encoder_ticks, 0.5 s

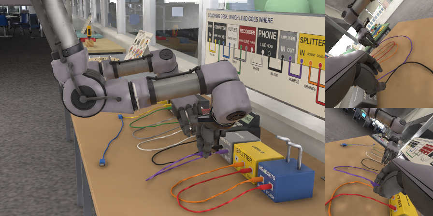R joints 12 -2 89 49 -101 -85, 431 -109 909, -2 22 -98, -9 97 22, 7, tips 15 36 124, 21 57 125, 5 58 125, -12 43 55, -28 40 51. L joints -2 -4 102 43 -80 -83, 420 103 894, 23 -18 -96, -18 96 -23, 29, tips 15 -25 125, 22 -69 125, 5 -69 125, -11 -40 66, -27 -38 60. Torso joints 603. Base. Camera 223 -1088 1291, 10 96 -26, 100 -10 0
2186,2024,3056,2602,903,1078,7,15,36,124,21,57,125,5,58,125,-12,43,55,-28,40,51,2021,2004,3214,2542,1134,1107,29,15,-25,125,22,-69,125,5,-69,125,-11,-40,66,-27,-38,60,603,0,0,2048

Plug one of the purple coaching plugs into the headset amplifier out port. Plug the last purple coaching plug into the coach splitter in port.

2184,2025,3060,2602,900,1080,0,17,57,116,20,44,119,5,49,121,-12,42,56,-27,40,51,2019,2001,3213,2541,1134,1105,29,15,-25,125,22,-69,125,5,-68,125,-11,-40,66,-27,-38,59,603,36,48,2131
